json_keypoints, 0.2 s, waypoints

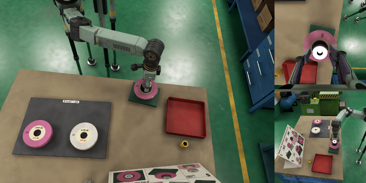R 580 533 126, 0 0 -100, -99 -17 0, 58. Camera 1104 543 951, -49 -5 -87, -22 97 7
{"arm": {"points": [580.3, 532.8, 245.7, 618.6, 539.6, 125.6, 541.5, 526.2, 125.7]}}

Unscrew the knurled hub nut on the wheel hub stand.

{"arm": {"points": [580.5, 532.6, 245.9, 593.3, 535.0, 125.9, 567.1, 530.4, 125.9]}}
